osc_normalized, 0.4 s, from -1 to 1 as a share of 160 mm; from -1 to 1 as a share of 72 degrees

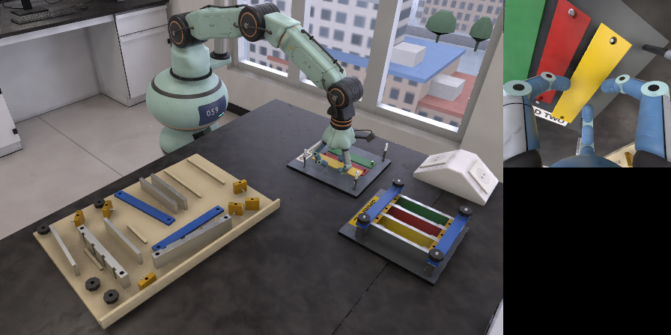R 679 -35 40, -1 5 -100, 2 -100 -5, 46, tips 0 -34 135, 25 16 134, -25 16 134. Base. Camera 1137 -943 733, -54 61 -58, 75 66 0

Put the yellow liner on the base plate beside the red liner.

[-0.002, -0.001, -0.019, 0.000, 0.000, 0.000, 0.57, 0.000, 0.000, 0.000, 0.000, 0.000, 0.000, 0.000, 0.000, 0.000, 0.000, 0.000, 0.000]
